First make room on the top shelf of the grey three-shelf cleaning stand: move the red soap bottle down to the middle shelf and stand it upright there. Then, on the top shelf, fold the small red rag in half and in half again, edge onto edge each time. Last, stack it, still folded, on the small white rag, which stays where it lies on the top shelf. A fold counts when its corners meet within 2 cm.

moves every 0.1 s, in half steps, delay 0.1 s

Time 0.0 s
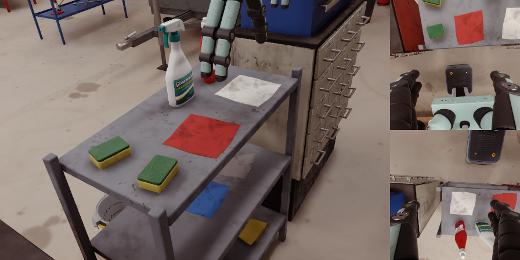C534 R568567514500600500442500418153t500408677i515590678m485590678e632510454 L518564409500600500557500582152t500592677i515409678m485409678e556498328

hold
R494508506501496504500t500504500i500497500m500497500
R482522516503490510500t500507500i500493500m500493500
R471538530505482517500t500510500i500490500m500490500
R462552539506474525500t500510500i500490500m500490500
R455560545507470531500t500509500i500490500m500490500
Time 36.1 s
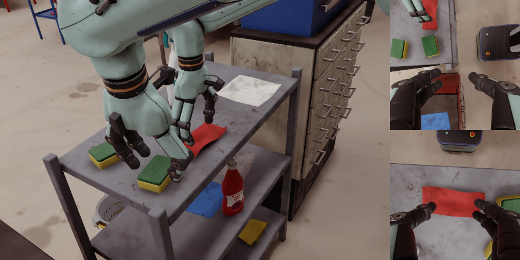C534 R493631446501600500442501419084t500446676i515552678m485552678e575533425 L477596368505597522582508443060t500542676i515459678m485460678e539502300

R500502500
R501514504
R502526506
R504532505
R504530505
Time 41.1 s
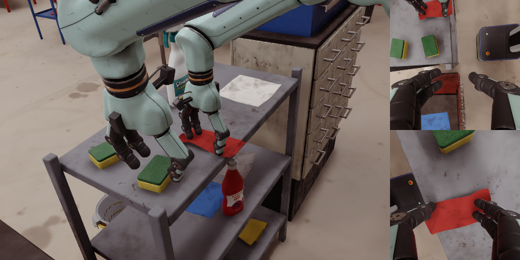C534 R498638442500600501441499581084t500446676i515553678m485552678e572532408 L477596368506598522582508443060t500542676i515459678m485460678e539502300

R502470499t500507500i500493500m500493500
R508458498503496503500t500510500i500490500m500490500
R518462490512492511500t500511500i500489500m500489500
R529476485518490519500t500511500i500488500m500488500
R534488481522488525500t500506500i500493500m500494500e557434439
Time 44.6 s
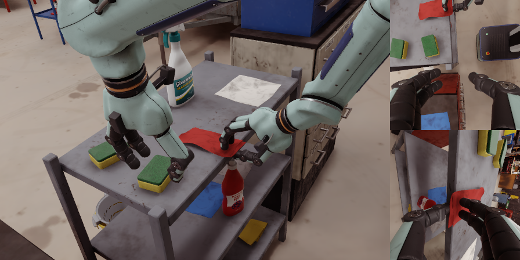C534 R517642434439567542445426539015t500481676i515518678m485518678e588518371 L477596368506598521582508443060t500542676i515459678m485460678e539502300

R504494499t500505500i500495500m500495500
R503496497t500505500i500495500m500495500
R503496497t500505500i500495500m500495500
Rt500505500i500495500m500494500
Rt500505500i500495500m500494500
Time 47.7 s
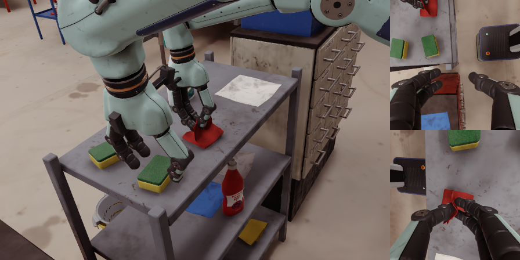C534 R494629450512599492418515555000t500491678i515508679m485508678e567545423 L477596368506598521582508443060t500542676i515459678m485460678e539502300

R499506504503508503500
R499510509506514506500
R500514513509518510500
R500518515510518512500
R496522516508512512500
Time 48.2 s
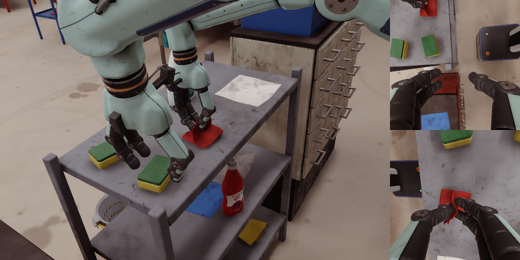C534 R493631452507600495423509563000t500491678i515508679m485508678e568542421 L477596368506598521582508443060t500542676i515459678m485460678e539502300

R494526514507506510500
R495518510
hold
hold
hold
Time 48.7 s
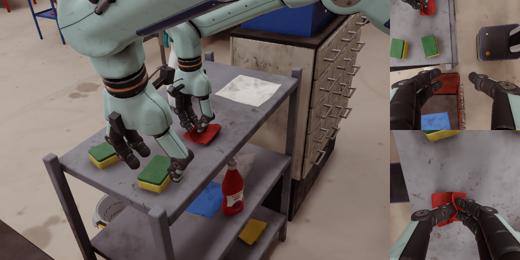C534 R492636455500600499426501568000t500491678i515508679m485508678e569539421 L477596368506598521582508443060t500542676i515459678m485460678e539502300

hold
Rt500506497i500496498m500496498
Rt500497498i500504498m500504499
Rt500487499i500513499m500513500
Rt500484500i500516500m500516501
Rm500513501
hold
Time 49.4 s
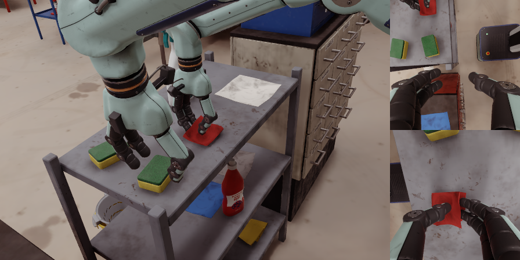C534 R492636455500600499426501567021t500478677i515521678m485520678e569539421 L477596368506598521582508443060t500542676i515459678m485460678e539502300

hold
hold
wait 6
R500488500
R500466500
R502450499500496500500
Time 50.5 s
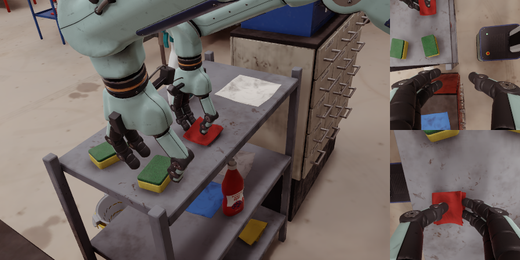C534 R492634455500600499426501567028t500474677i515525678m485525679e570539420 L477596368506598521582508443060t500542676i515459678m485460678e539502300

R503450497500488500500
R503466495500474500500
R502482493500456500500
R502494493500442500500
R502498493500436500500
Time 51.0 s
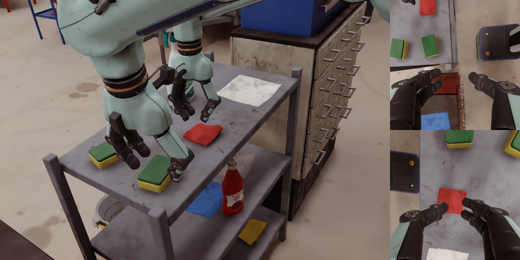C534 R493625454500600500412500547028t500474677i515525678m485525679e573535421 L477596368506598521582508443060t500542676i515459678m485460678e539502300

R504500493500436500500
R506502492500436500500
R503502491500436500500
R501502491500434500500
R504506493500434500500
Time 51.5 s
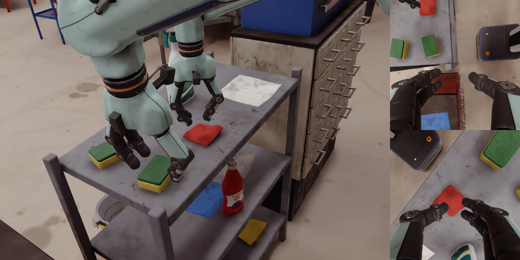C534 R494625452500600500400500495028t500474677i515525678m485525679e575533424 L477596368506598521582508443060t500542676i515459678m485460678e539502300

R504510493500436500500
R502514493500438500500
R501522498500442500500
R502524499500450500500
R502520499500462500500
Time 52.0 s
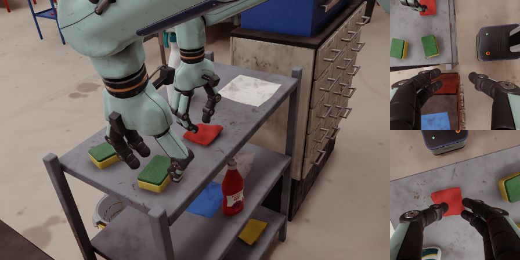C534 R494628450500600500420500440028t500474677i515525678m485525679e576533428 L477596368506597522582508443060t500542676i515459678m485460678e539502300

R499512498500478500500
R500506500500492500500
hold
hold
hold
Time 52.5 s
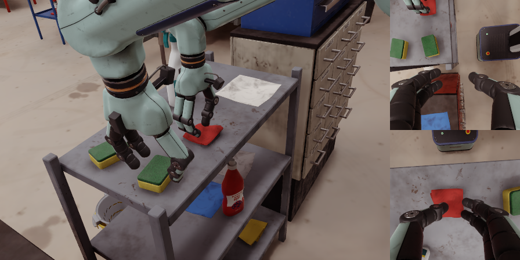C534 R494631450500600500433500426028t500474677i515525678m485525679e576534430 L477596368506598521582508443060t500542676i515459678m485460678e539502300

R502506501
R506518506
R507526510
R507520510
R506506506
R503496503
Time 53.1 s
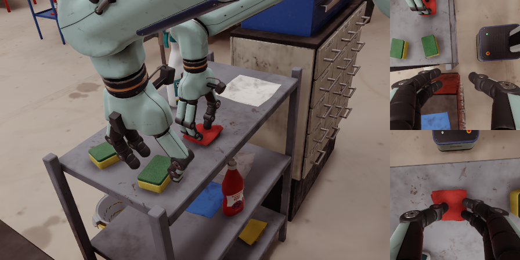C534 R495635452500600500433500426028t500474677i515525678m485525679e576535431 L477596368506598521582508443060t500542676i515459678m485460678e539502300

hold
R500502500
R501504498500504500500
R503504495500510500500
R504502493500520500500
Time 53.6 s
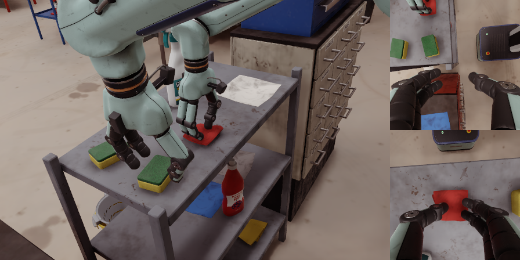C534 R496636452500600500432500427028t500474677i515525678m485525679e576534431 L477596368506598521582508443060t500542676i515459678m485460678e539502300

R506504492500528500500
R507504489500532500500
R509504489500534500500
R509502487500534500500
R507502489500536500500
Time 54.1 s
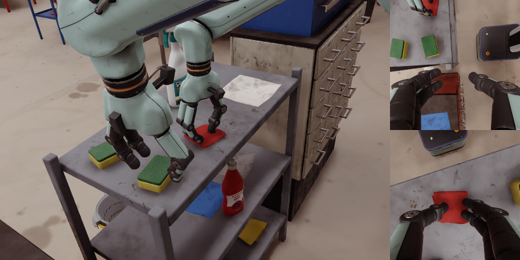C534 R498637449500600500416500446028t500474677i515525678m485525679e577532429 L477596368506598521582508443060t500542676i515459678m485460678e539502300

R507502488500536500500
R507502489500536500500
R509502489500536500500
R509502487500534500500
R507504488500534500500
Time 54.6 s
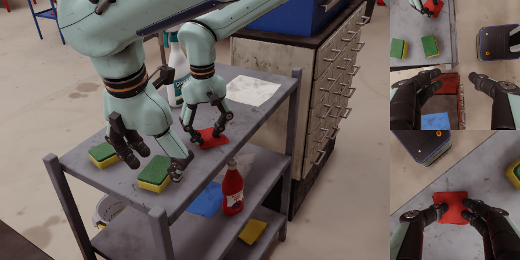C534 R500637446500600500403500477028t500474677i515525678m485525679e577530425 L477596368506598521582508443060t500542676i515459678m485460678e539502300

R509504487499536498500
R509502487499536498500
R509504489500536500500t500499500
R509502489500536500500
R509502487500534500500
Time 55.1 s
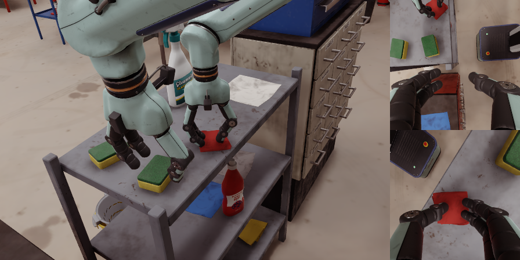C534 R502638444501600500400501507028t500475677i515525678m485525678e577528420 L477596368506598521582508443060t500542676i515459678m485460678e539502300

R507504488500534500500t500499500
R509502487500536500500m500500499
R509502489500536500500
R509504487500536500500t500499500
R507502489500534500500
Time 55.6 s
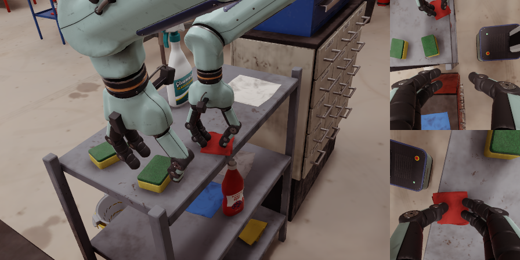C534 R504638440500600500408500539028t500474676i515525678m485525678e578526416 L477596368506598521582508443060t500542676i515459678m485460678e539502300

R507502489500530500500
R506502492500526500500
R504502493500520500500m500500501
R503502495500512500500
hold
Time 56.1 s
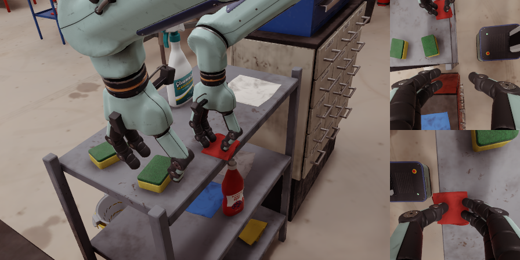C534 R505638438500600500423500563028t500474676i515525678m485525677e578524412 L477596368506598521582508443060t500542676i515459678m485460678e539502300

hold
hold
R502504499
R505504496t500498501i500500499
R507502496
R505502496
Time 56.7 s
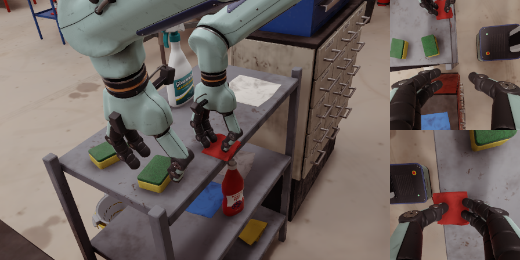C534 R506638437500600500425500566028t500474676i515525678m485525678e579524411 L477596368506598521582508443060t500542676i515459678m485460678e539502300

Rt500499501
Ri500500501
hold
R500490500t500494501i500504501m500504500
R502466499t500490500i500507500m500509499
R507454496504498507500t500488500i500510500m500511500
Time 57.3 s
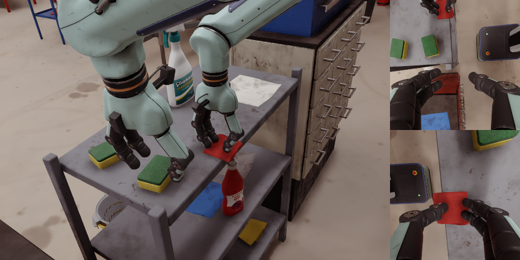C534 R507637437500600500425500566030t500473677i515525678m485525678e579523411 L477596368506598521582508443060t500542676i515459678m485460678e539502300

R516462491514498519500t500493499m500508500
R524480489523496527500t500498499
R526492488526494530500m500501500
R525498486526494530500
R527500485526496532500
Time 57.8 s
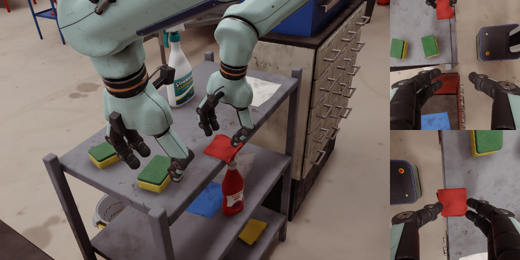C534 R511630435483598513425478563050t500463676i515535678m485535678e591511403 L477596368506597521582508443060t500542676i515459678m485460678e539502300

R527500485524496532500
R525502486524494532500
R524506489526494530500
R520508490526496530500
R516508491526496532500
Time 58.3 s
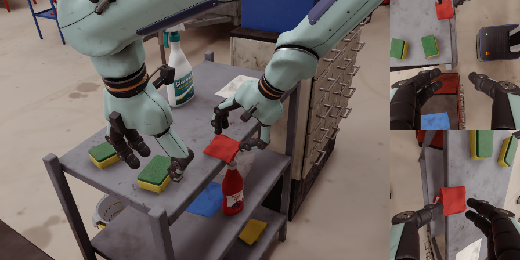C534 R517630432455584532434445551050t500463676i515535678m485535678e600506382 L477596368506598521582508443060t500542676i515459678m485460678e539502300

R513516496524496530500
R505538503516498518500
R496556507
R490558509
R490546507
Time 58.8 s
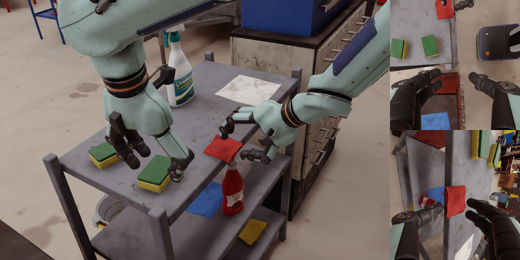C534 R519635431440567543445426539050t500463676i515535678m485535678e592518361 L477596368506598521582508443060t500542676i515459678m485460678e539502300

R495524504
R498508501
hold
hold
R495500504t500501500i500497500m500498500
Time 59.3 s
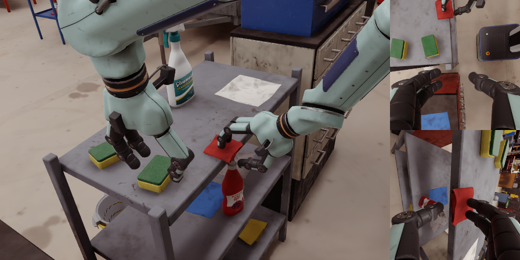C534 R517643433440567543445426539050t500463676i515535678m485535678e587523361 L477596368506598522582508443060t500542676i515459678m485460678e539502300

R488500510t500504500i500494500m500495500
R488498510
R494498506t500504500i500494500m500495500
R498496501t500504500i500494500m500495500
R501496498t500504500i500494500m500495500
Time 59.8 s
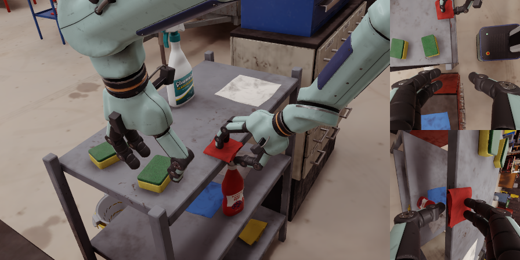C534 R515643434440567543445426539040t500467676i515529678m485530678e586523363 L477596368506598521582508443060t500542676i515459678m485460678e539502300

R503496497t500504500i500494500m500495500
R504496499t500504500i500494500m500495500
R504494499t500504500i500494500m500495500
R504496499t500504500i500494500m500495500
R504496499t500504500i500494500m500495500
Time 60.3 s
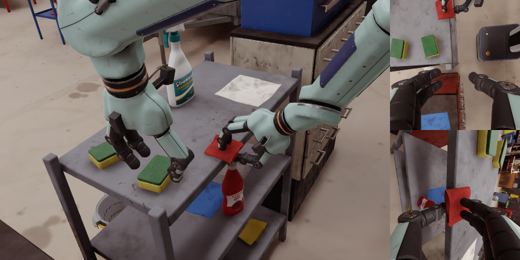C534 R516642434440567543445426539025t500473676i515520678m485523678e587522363 L477596368506598521582508443060t500542676i515459678m485460678e539502300

R503496497t500504500i500494499m500495500
R505496496t500504500i500494499m500495500
R505496496t500504500i500494500m500495500
R503496497t500504500m500495500
R501496498t500504500i500495500m500495500
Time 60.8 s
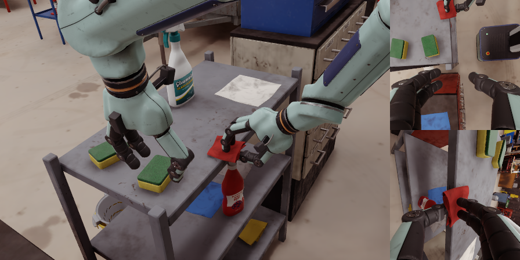C534 R517641433440567543445426539012t500479676i515512678m485515678e588521362 L477596368506598521582508443060t500542676i515459678m485460678e539502300

R502498499t500504500i500494499m500495500
Rt500504500i500494499m500495500
Rt500505500i500494499m500494500
R500496500t500506499i500493499m500493499
R495478504499502498500t500501499i500498499m500493499
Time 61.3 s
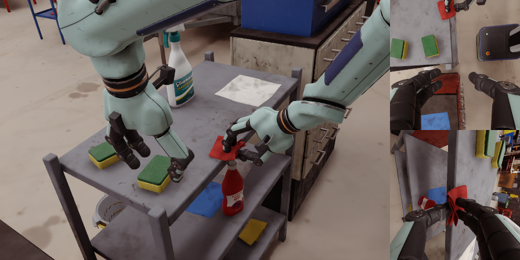C534 R517640433440567543445426539006t500482678i515509679m485511679e589520362 L477596368506598521582508443060t500542676i515459678m485460678e539502300

R490460507497504497500t500503499i500496499m500496499
R487448512497506497500t500506498i500494497m500496498
R486444517499508496500t500509497i500493497m500495497
R482442524499510498500i500493497
R483442534501512502500
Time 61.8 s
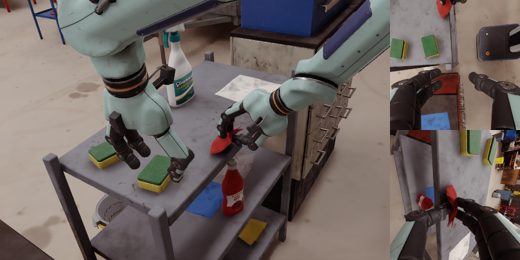C534 R514628436443569545445428543002t500484677i515508679m485508679e596514365 L477596368506598521582508443060t500542676i515459678m485460678e539502300

R487444546503514503500
R491450553503512503500
R499462565503510503500
R512480580503510503500
R520494594503508503500
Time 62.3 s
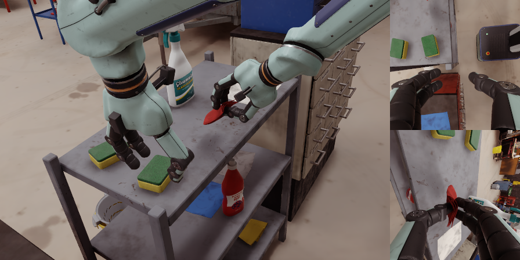C534 R512616450447567551452426547002t500484677i515508679m485508679e598510368 L477596368506597522582508443060t500542676i515459678m485460678e539502300

R527502603505506503500
R531506608503506503500
R533508607502506501500
R532506605502506501500
R532506605503506503500
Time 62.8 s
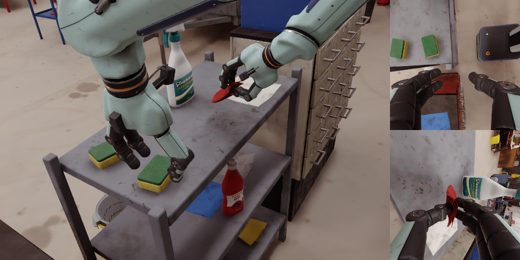C534 R520617478449565556456424548002t500484677i515508679m485508679e594509387 L477596368506597522582508443060t500542676i515459678m485460678e539502300

R531504608503506503500
R531506608502504501500e499506586
R530506606502504501500e503508585
R531506601501506504500e504512582
R529512587501506504500
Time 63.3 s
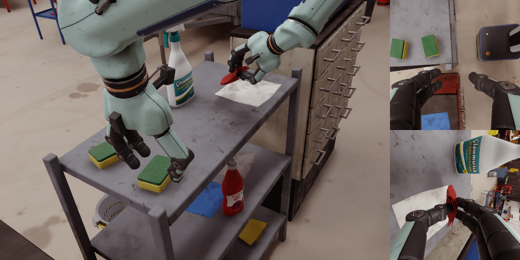C534 R528618507451563560460422548002t500484677i515508679m485508679e594510410 L477596368506597522582508443060t500542676i515459678m485460678e539502300

R525520570
R518530545
R514534525
R507522508
hold
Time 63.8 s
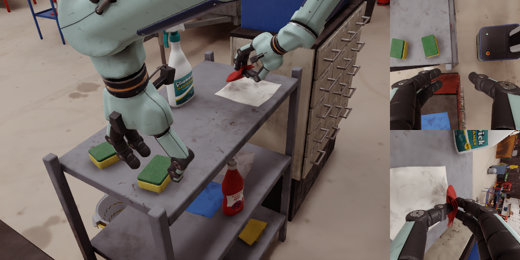C534 R533625521451562562462422549002t500484677i515508679m485508679e593515425 L477596368506598522582508443060t500542676i515459678m485460678e539502300

R502500499
hold
hold
R505514494498500499500
R509528489494500495500
R510530486491500492500
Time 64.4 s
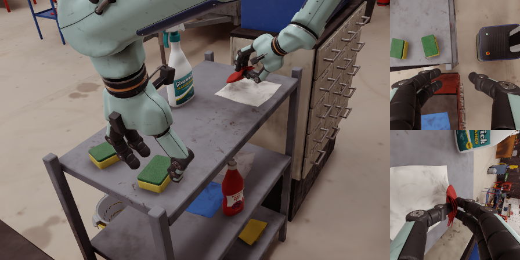C534 R534626520451562561461422549002t500484677i515508679m485508679e592515426 L477596368506598521582508443060t500542676i515459678m485460678e539502300

R510522484486500490500
R510514486481500485500
R511512488475500480500
R508510491472500477500
R506506494472500477500
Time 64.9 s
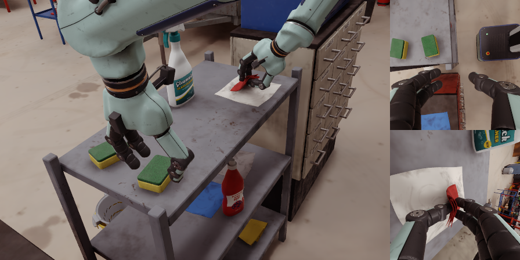C534 R537633516460576551453435559002t500484677i515508679m485508678e598513432 L477596368506597522582508443060t500542676i515459678m485460678e539502300

R505502496470500478500e546508568
R503504497468500476500
R501506496468500476500
R501506498470500478500
R501506498478500484500
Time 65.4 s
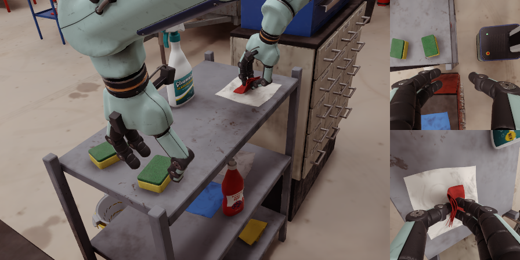C534 R538635515478593529442464573002t500484677i515508679m485508678e607516448 L477596368506597522582508443060t500542676i515459678m485460678e539502300

R501504498484500488500
R501504498489500493500
hold
hold
hold
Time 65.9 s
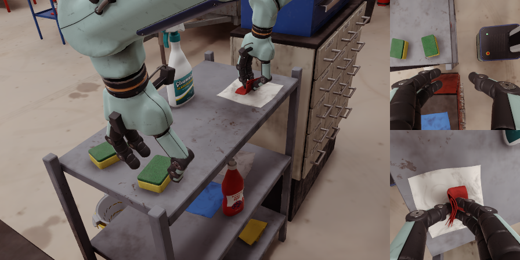C534 R539636514487598516440479577002t500483677i515508679m485507678e605521453 L477596368506598521582508443060t500542676i515459678m485460678e539502300

hold
R501500498t500506498i500495498m500497499
R503498497t500494500i500510500m500511501
R505498494t500478500i500528500m500525501
R505498494t500476500i500536499m500531500
R503496495t500476499
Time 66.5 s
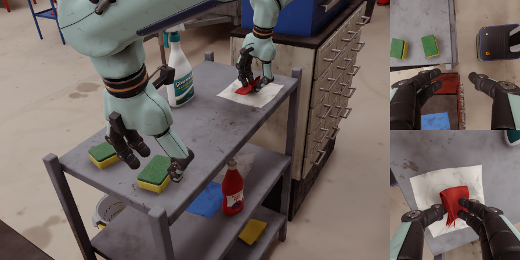C534 R540636513487598516440480577029t500471677i515523679m485522679e606521453 L477596368506598521582508443060t500542676i515459678m485460678e539502300

R503496495i500516499m500518499
R503496495
R505498494
R505498494
R505494494
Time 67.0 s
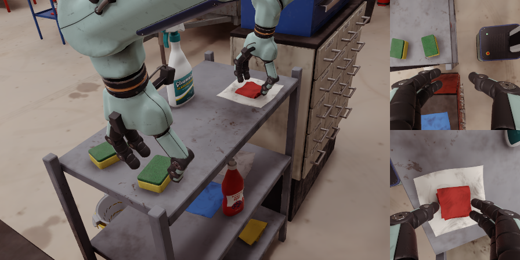C534 R541635512487598516440479577070t500453676i515545678m485545678e607519452 L477596368506598521582508443060t500542676i515459678m485460678e539502300

R503478497
R503460497
R503446497
R503442497
R504442493
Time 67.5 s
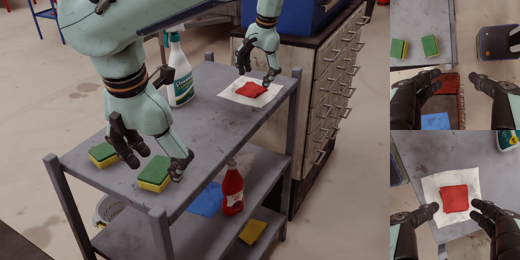C534 R541627511487598516440479577070t500453676i515545678m485545678e610516450 L477596368506598521582508443060t500542676i515459678m485460678e539502300

R509444487
R517444480
R524442470
R535434458
R541430448
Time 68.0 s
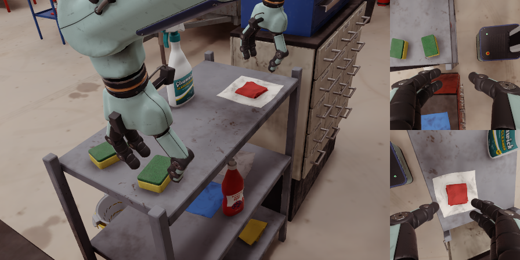C534 R546610505487598517440479577070t500453676i515545678m485546678e618508444 L477596368506598521582508443060t500542676i515459678m485460678e539502300

R541432448
R536440453
R527454465
R520468475
R510484486
